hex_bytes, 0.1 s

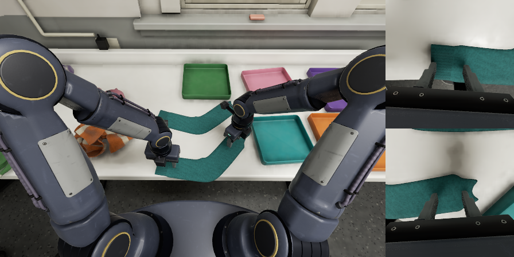R 170 654 378, 0 100 0, 73 0 68, 46. L -102 654 276, 0 100 0, 99 0 -13, 52. Base. Head 0 56. Camera 681, 0 83 56, 100 0 0

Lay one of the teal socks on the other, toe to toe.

80080080080080080094F7F980680680581180095A800800800800800
